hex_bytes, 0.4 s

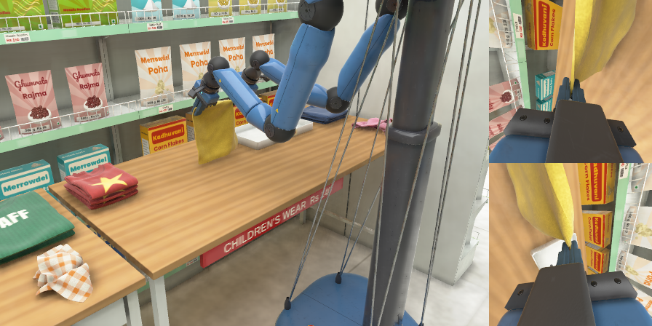R -42 426 1631, -42 79 44, -56 -61 56, 4. L -185 425 1489, -42 80 43, 56 60 -57, 7. Base. Camera 1454, -1 40 92, 100 1 0

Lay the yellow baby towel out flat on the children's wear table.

80A5BF85F83A7FE806FB87FFA458557E47F8806EC3800800800
